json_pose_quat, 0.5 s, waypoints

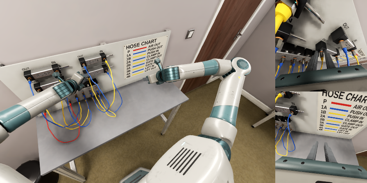R 598 -286 282, 71 -1 -71, -1 -100 0, 27. L 792 62 279, 69 -55 -46, 0 -64 76, 27. Base. Camera 111 124 868, 54 -38 -75, -51 -86 6
{"right": {"position": [0.598, -0.286, 0.282], "rotation": [0.003, 0.924, -0.006, 0.382], "gripper": 0.027}, "left": {"position": [0.792, 0.062, 0.279], "rotation": [0.392, 0.841, 0.156, 0.339], "gripper": 0.027}, "base": [0.000, 0.000, 0.000]}

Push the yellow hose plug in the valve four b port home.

{"right": {"position": [0.596, -0.265, 0.269], "rotation": [-0.026, 0.924, -0.018, 0.382]}, "left": {"position": [0.771, 0.075, 0.293], "rotation": [0.391, 0.839, 0.156, 0.344]}}
